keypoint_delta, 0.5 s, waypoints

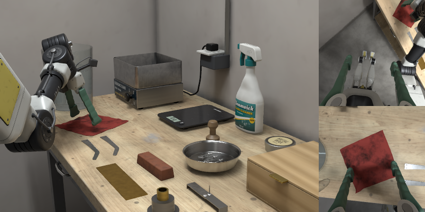R -257 455 1409, 24 95 19, 65 -2 -76, 119. L -542 184 1217, 0 100 0, 95 0 -31, 124. Camera 1392, -1 29 96, 100 3 0

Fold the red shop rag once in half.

R536489531502509411448502591 L500500500
